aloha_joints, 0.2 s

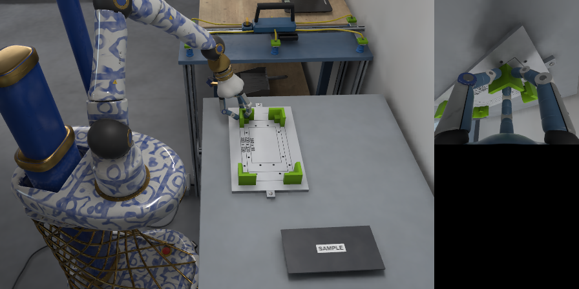R joints 75 -31 129 117 6 33 20, 329 355 29, 38 -2 -93, 75 59 29, 22, tips 0 -19 146, 17 8 145, -16 10 145. Torso joints 494. Base. Camera 541 -614 884, -21 67 -71, 96 28 -2
[1.302, -0.542, 2.259, 2.036, 0.112, 0.569, 0.351, 0.15, 0.000, -0.019, 0.146, 0.017, 0.008, 0.145, -0.016, 0.010, 0.145, 0.494, 0.000, 0.000, 0.000]

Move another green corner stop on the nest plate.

[1.289, -0.529, 2.244, 2.031, 0.102, 0.587, 0.353, 0.33, 0.000, -0.034, 0.146, 0.029, 0.016, 0.146, -0.030, 0.017, 0.146, 0.494, 0.000, 0.000, 0.000]
